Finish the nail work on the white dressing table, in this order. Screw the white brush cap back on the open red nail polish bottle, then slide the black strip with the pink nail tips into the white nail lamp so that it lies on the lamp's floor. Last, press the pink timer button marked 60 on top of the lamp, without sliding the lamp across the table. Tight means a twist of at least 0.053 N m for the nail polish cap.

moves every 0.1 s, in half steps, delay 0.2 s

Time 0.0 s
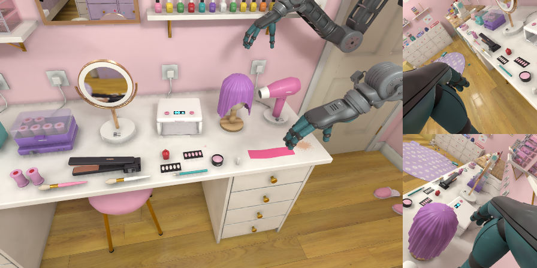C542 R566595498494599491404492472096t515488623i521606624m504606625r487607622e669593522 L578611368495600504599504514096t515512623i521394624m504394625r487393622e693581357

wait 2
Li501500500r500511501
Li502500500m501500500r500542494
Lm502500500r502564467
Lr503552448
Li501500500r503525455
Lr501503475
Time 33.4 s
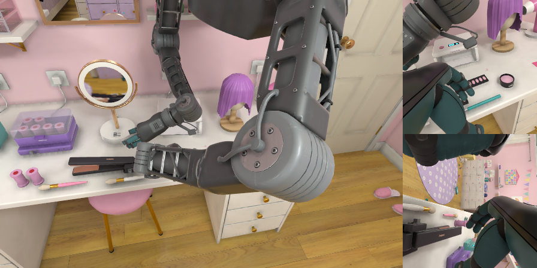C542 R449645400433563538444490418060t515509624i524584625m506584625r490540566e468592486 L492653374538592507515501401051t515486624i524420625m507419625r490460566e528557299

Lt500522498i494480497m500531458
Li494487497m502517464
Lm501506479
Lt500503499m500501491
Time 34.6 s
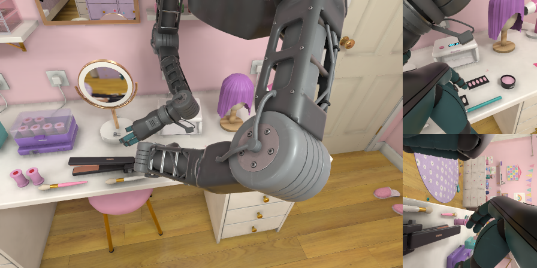C542 R446641400437567540441491420060t515509624i524584625m506584625r490540566e467592486 L492653376539592507516501401068t515510623i515397624m506456575r490460566e528557300

R436418498484520476500 L494530571500496497500t500496500i500507501r500500501
R435420502482518474500 L492532580500496497500t500496500i500505500m500500501
R438422505480516475500 L494534584501496496500t500494499i500507497
R445432508481512479500 L492534586501496496500t500492495i500508492
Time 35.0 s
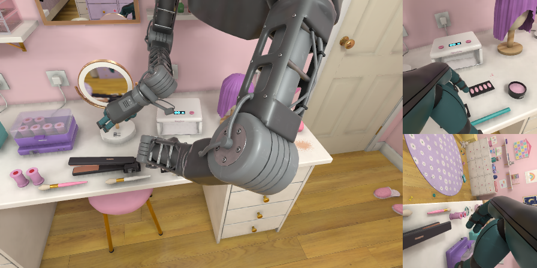C542 R434624398456580540428495431060t515509624i524584625m506584625r490540566e462590486 L491659390541591508518501402056t515502625i515406626m506456574r490460566e521563306

R455446509483510483500 L492532583500496497500t500490489r500500499
R468462507488508487500 L494528574500498497500t500493491i500504493e470528556
R479476503492504493500 L496524560500498497500i500504492e474522549
R492490501497502497500 L496518541t500497495i500503496
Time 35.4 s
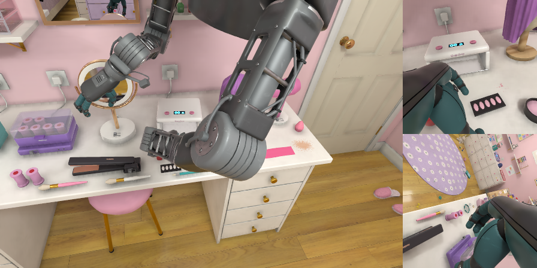C542 R423611400473591532422498438060t515509624i524584625m506584625r490540566e459589488 L489666408544590509520500402040t515491618i515415619m506456575r490460566e514572319

R497498500498500499500 L499512526500498500500t500495497i500503500m500500499
L499504510t500498495i500501497
R500500500 Lt500498500i500504498
L500500500t501494500i501507497m500500497r500500497
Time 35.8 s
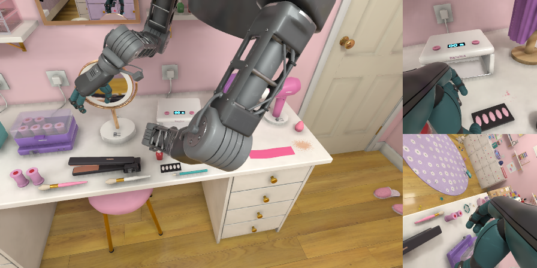C542 R422609400475592530421499439060t515509624i524584625m506584625r490540566e458589488 L489669417545589510522500402033t515486612i515419614m506456574r490460566e511575327

Lt500500501i500499500m500500501r500500501
Lt500502498i500497499m500500501r500500501
L503506500
L506516502
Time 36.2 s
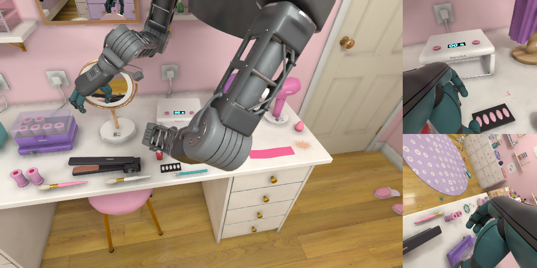C542 R422609400475592530421499439060t515509624i524584625m506584625r490540566e458589488 L489669417544589510522500402029t515484612i516423611m506457573r490460565e511576327

L510530506
L513540509500502500500
L515544507
L512542505
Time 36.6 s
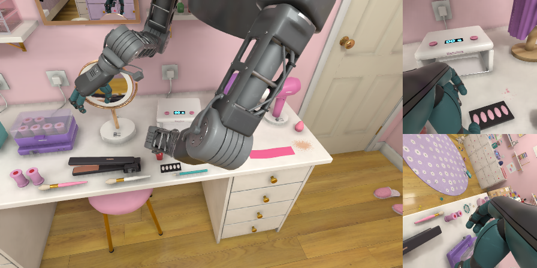C542 R422609400475592530421499439060t515509624i524584625m506584625r490540566e458589488 L490674417545589510522500402034t515487610i516420611m506456574r490460566e512577329

L509530502
L503518503
L500510500
hold
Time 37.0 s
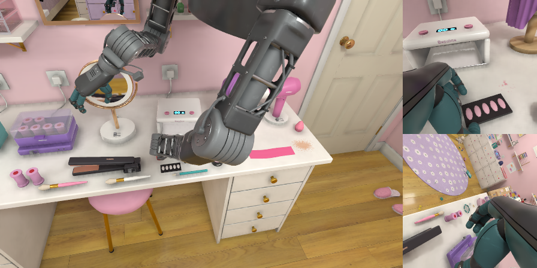C542 R422609400475592530421499439060t515509624i524584625m506584625r490540566e458589488 L493682419545589510521500402034t515487610i516420611m506456574r490460566e514581335

hold
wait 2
L500504497
L498508499
L500510500
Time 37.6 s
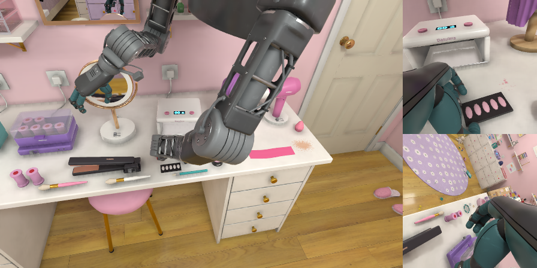C542 R422609400475592530421499439060t515509624i524584625m506584625r490540566e458589488 L493683419545589510521500402034t515487610i516420611m506456574r490460566e514582336

L502510501
L500500500
Li499500500
hold
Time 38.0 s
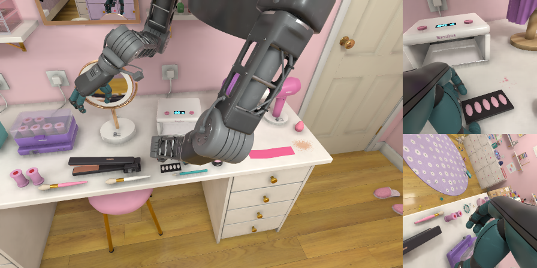C542 R422609400475592530421499439060t515509624i524584625m506584625r490540566e458589488 L492684418545589510521500402034t516487609i516420610m506456574r490460566e514583337

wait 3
Lt500497497i501504497
Lt501495497i501505497
hold
Lt501496499i501505500
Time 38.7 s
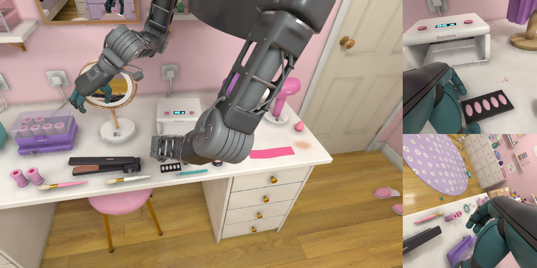C542 R422609400475592530421499439060t515509624i524584625m506584625r490540566e458589488 L492684418545589509521500402033t516486609i515420610m506456574r490460566e514583337

Lt501495500i501505500
Li500505500
Lt500497500i500505500
Lt500501500i500501500
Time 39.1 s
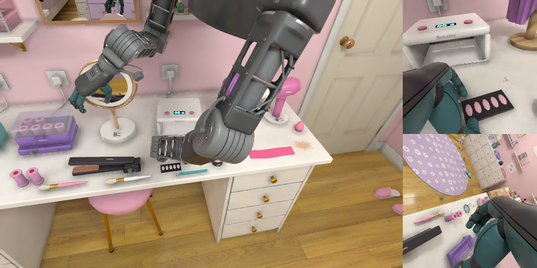C542 R422609400475592530421499439060t515509624i524584625m506584625r490540566e458589488 L492684418545589510521500402024t517480606i517427608m506456574r490460566e514583337

Lt499500499i500502499m500500499r500500499
Lt500497499i501504498m500500497r500500497
L500502500t500495499i501506498
Lm500500497r500500497
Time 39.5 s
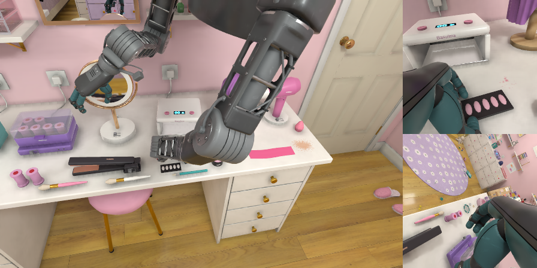C542 R422609400475592530421499439060t515509624i524584625m506584625r490540566e458589488 L492684418545589510521500402022t517480607i517429608m506456574r490460566e514583337

L500504500t500493498i501508498m500500497r500500497
Lm500500497
L501502498m500500497r500500497
Lm500500497r500499497
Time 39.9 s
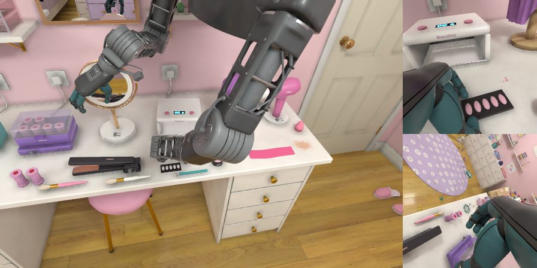C542 R422609400475592530421499439060t515509624i524584625m506584625r490540566e458589488 L492684418545589510521500402022t517479607i517429608m506456570r490460562e514583337

hold
Lm500500497r500499497
hold
hold
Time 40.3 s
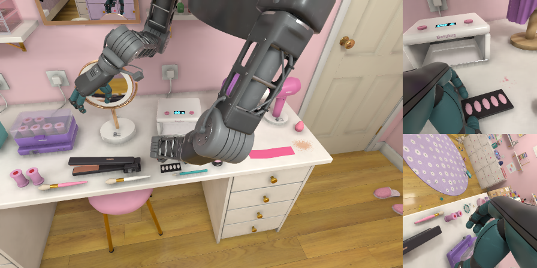C542 R422609400475592530421499439060t515509624i524584625m506584625r490540566e458589488 L492684418545589510521500402021t517479607i517429608m506456566r490459558e515583337

L502496501m500499498r500499499
L502488501
L500472500
L500456500500498500500
L499448502500488500500
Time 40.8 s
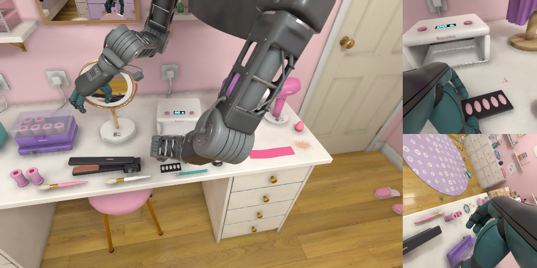C542 R422609400475592530421499439060t515509624i524584625m506584625r490540566e458589488 L493683419545589510521500402022t517479607i517429608m506455563r490458556e514582336

L496448505500478500500
L496460505500470500500e508482460
L496476507501466498500
L495488509501466498500
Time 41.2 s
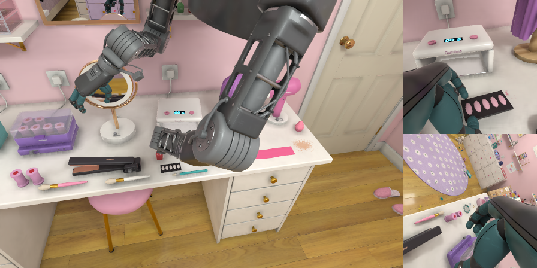C542 R422609400475592530421499438060t515509624i524584625m506584625r490540566e458589488 L492673419543589513529500404022t517479607i517429608m506455563r490457556e515578328

L495490509501466498500
L495490509502464501500
L496490507502464501500
L497488510503464500500
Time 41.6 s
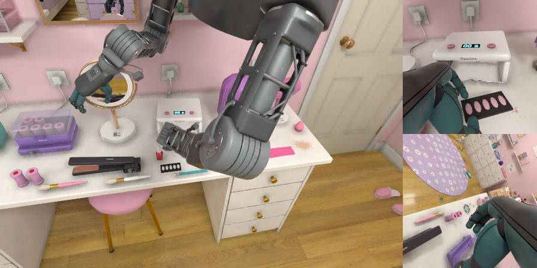C542 R422609400475592530421499439060t515509624i524584625m506584625r490540566e458589488 L491669421539589524552500415022t517479607i517429608m506455563r490457556e519577322

L497488510501464498500
L496490507500464500500
L496490507500464500500
L496490507500464500500
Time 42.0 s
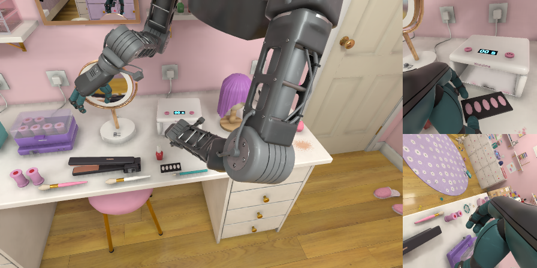C542 R422609400475592530421499439060t515509624i524584625m506584625r490540566e458589488 L489666424531588535573501432022t517479607i517429608m506455563r490457556e532580322

L495490509500466500500
L496492507500466500500
L495492509502464501500
L497490510502464501500
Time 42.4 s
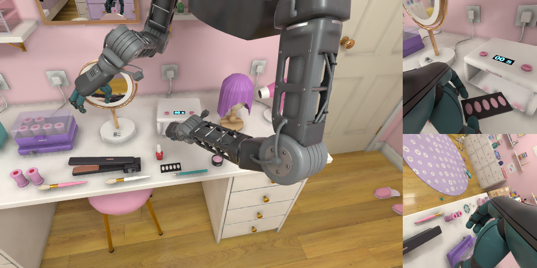C542 R422609400475592530421499439060t515509624i524584625m506584625r490540566e458589488 L488664426522588542588500453022t517479607i517429608m506455563r490457556e551586329

L497490510500464500500
L497490510499464502500
L497490510499464502500
L497490510500468500500
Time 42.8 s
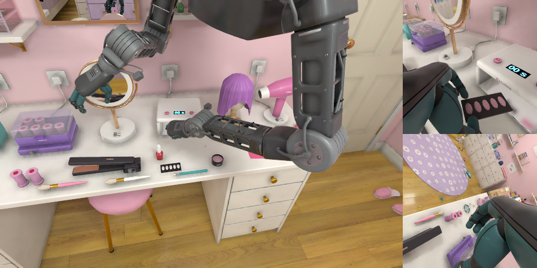C542 R422609400475592530421499439060t515509624i524584625m506584625r490540566e458589488 L487662428510588547598500479022t517479607i517429608m506455563r490457556e568588342

L497492510500474500500
L496494507500480500500
L499496504500488500500
L499498502499494502500
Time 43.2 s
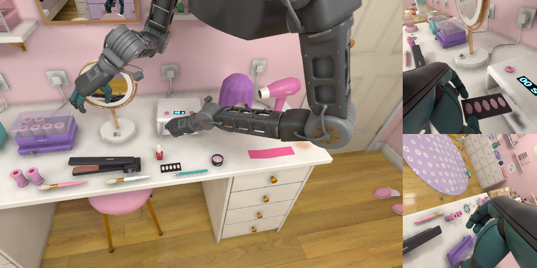C542 R422609400475592530421499439060t515509624i524584625m506584625r490540566e458589488 L486660429499588548600500502022t517479607i517429608m506455563r490457556e581586359

hold
hold
hold
L500508500
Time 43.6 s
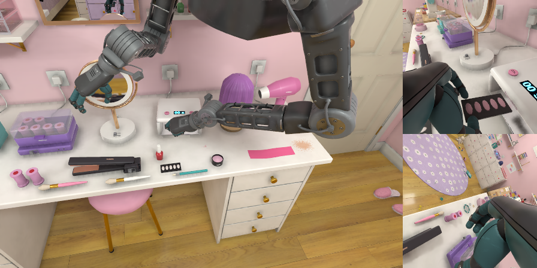C542 R422609400475592530421499439060t515509624i524584625m506584625r490540566e458589488 L485659430496588548600500508022t517479607i517429608m506455563r490457556e584585365

L499520502
L497540500
L495554503503498500500
L496552517506498500500
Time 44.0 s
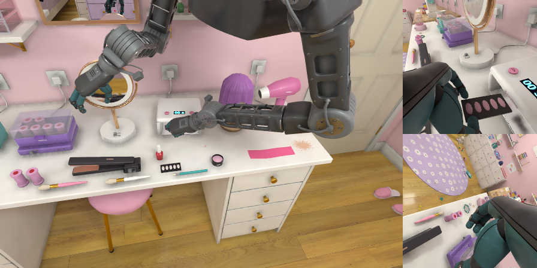C542 R422609400475592530421499439060t515509624i524584625m506584625r490540566e458589488 L485661430496588547600500508022t517479607i517429608m506455563r490457556e584585365

L497544531506500500500
L496532541507500501500
L495522546510500501500
L496520544514500502500
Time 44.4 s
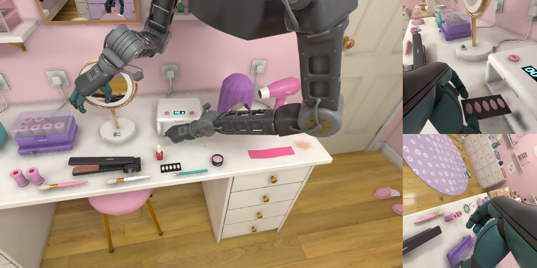C542 R422609400475592530421499439060t515509624i524584625m506584625r490540566e458589488 L484672434496586550600500509022t517479607i517429608m506455563r490457556e578588369

L496522541514500502500
L496522539513500500500
L496518539510500501500
L496514536
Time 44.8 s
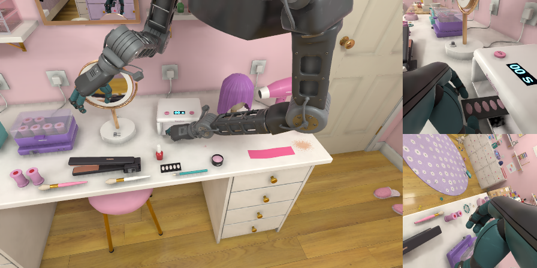C542 R422609400475592530421499439060t515509624i524584625m506584625r490540566e458589488 L483677444495581558600500509022t517479607i517429608m506455563r490457556e573589374

L497512534
L498508530
L498506524
L498506517
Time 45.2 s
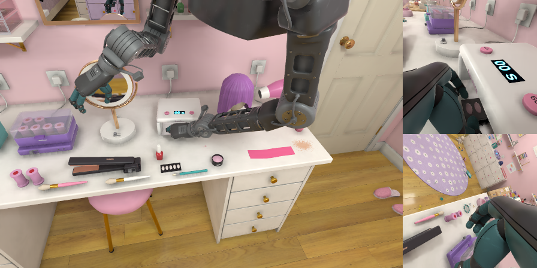C542 R422609400475592530421499439060t515509624i524584625m506584625r490540566e458589488 L483680452494579562600500509022t517479607i517429608m506455563r490457556e568590380

L499504510
L502502504
hold
hold
